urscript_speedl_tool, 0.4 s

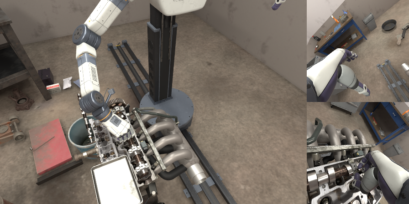R -137 738 472, 0 100 0, 91 0 -40, 5, tips 18 33 107, 18 62 108, 7 43 74, -10 40 66, -22 40 59. L 364 216 507, 0 100 0, -44 0 90, 96, tips 15 12 123, 21 -106 124, 4 -106 125, -13 -107 122, -28 -104 102. Base. Camera 1474, -1 74 68, 100 1 0

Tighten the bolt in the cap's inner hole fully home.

speedl(in_tool([0.001, -0.001, 0.001, 0.00, 0.00, 0.09]), a=5) # right
rq_move(255) # right
set_thumb([0.002, 0.026, -0.012]) # right
set_index([0.004, -0.021, -0.012]) # right
set_middle([0.002, 0.000, -0.006]) # right
set_ring([0.000, 0.000, -0.008]) # right
set_little([0.002, -0.001, -0.004]) # right
speedl(in_tool([0.000, 0.000, 0.000, 0.00, 0.00, 0.00]), a=5) # left
rq_move(0) # left
set_thumb([0.000, 0.000, 0.000]) # left
set_index([0.000, 0.000, 0.000]) # left
set_middle([0.000, 0.000, 0.000]) # left
set_ring([0.000, 0.000, 0.000]) # left
set_little([0.000, 0.000, 0.000]) # left
set_base([0.000, 0.000, 0.000])
